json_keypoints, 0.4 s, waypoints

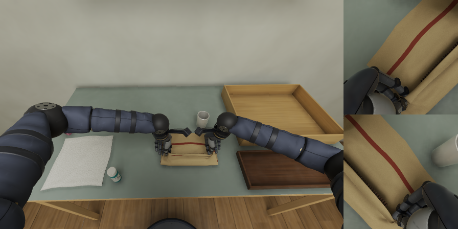R 445 -182 42, -48 -10 -87, 85 20 -49, 0, tips 14 53 119, 21 54 125, 2 55 125, -13 49 122, -28 51 109. L 439 29 42, -48 8 -87, -86 16 49, 0, tips 18 -52 120, 29 -57 126, 5 -52 124, -12 -49 122, -28 -51 110. Base. Head 0 49. Camera 128 0 673, 66 0 -75, 0 -100 0
{"right": {"points": [502.4, -170.2, 146.4, 436.6, -184.3, 46.5, 453.6, -180.4, 36.8], "thumb": [14.0, 53.1, 118.8], "index": [20.8, 54.3, 125.4], "middle": [2.1, 54.7, 125.3], "ring": [-12.6, 48.5, 122.0], "little": [-27.7, 50.6, 109.4]}, "left": {"points": [496.3, 19.2, 146.8, 430.2, 30.8, 46.8, 447.4, 27.6, 37.1], "thumb": [18.3, -52.3, 119.7], "index": [28.9, -56.8, 126.0], "middle": [4.5, -51.6, 123.9], "ring": [-12.3, -49.3, 121.9], "little": [-27.7, -51.1, 109.5]}, "base": [0.0, 0.0, 0.000], "head": [-0.001, 0.850]}

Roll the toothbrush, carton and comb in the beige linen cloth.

{"right": {"points": [522.1, -172.6, 132.4, 441.9, -185.3, 43.5, 457.4, -182.5, 31.3], "thumb": [18.7, 70.5, 108.8], "index": [19.6, 35.4, 116.6], "middle": [4.3, 45.3, 120.9], "ring": [-12.6, 49.1, 122.0]}, "left": {"points": [514.6, 21.4, 134.5, 433.8, 30.8, 45.6, 449.5, 28.7, 33.4], "thumb": [18.9, -71.4, 108.6], "index": [19.8, -37.4, 117.0], "middle": [4.7, -45.9, 121.2], "ring": [-12.3, -49.9, 121.9], "little": [-27.6, -50.5, 109.5]}, "base": [0.0, 0.0, 0.001]}
